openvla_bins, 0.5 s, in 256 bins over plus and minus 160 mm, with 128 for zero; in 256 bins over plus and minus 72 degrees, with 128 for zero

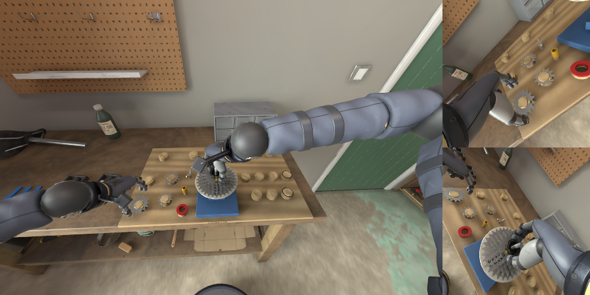R -17 77 477, -1 74 67, -54 -57 62, 37, tips 15 18 125, 24 71 125, 6 71 126, -10 41 62, -21 39 56. L -296 182 516, 0 74 67, -9 67 -74, 78, tips 15 -1 125, 24 -93 125, 6 -94 125, -10 -41 66, -22 -39 60. Base. Camera 543, 0 -75 -66

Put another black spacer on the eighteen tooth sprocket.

128 130 130 128 128 128 91 129 126 128 128 128 128 128 129 129 128 128 128 128 128 128 129 142 142 128 128 127 205 128 128 128 128 128 128 128 128 128 128 128 128 128 128 128 128 128 128
